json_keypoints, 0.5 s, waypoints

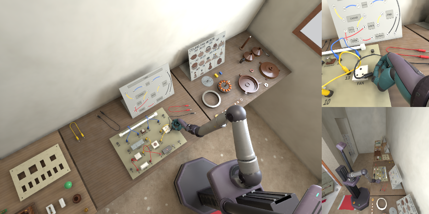R 525 244 25, 6 70 -72, 100 -10 -1, 0, tips 18 42 103, 20 51 106, 6 45 63, -10 43 56, -22 42 51. Base. Camera 206 566 1323, 35 -20 -91, -31 -95 9
{"arm": {"points": [518.1, 160.5, 111.3, 515.5, 245.0, 25.5, 535.4, 243.0, 25.4], "thumb": [18.0, 41.9, 103.0], "index": [19.6, 50.8, 105.7], "middle": [6.3, 44.8, 63.1], "ring": [-10.1, 43.1, 56.1], "little": [-21.8, 42.0, 51.1]}, "base": [0.0, 0.0, 0.000]}

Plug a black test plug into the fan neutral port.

{"arm": {"points": [517.3, 160.3, 111.5, 514.7, 244.7, 25.7, 534.6, 242.8, 25.5], "thumb": [17.8, 44.3, 103.7], "index": [19.9, 46.6, 105.0], "middle": [6.3, 43.4, 72.3], "ring": [-10.0, 40.5, 64.5], "little": [-20.8, 39.0, 59.1]}, "base": [-0.1, 0.0, 0.000]}
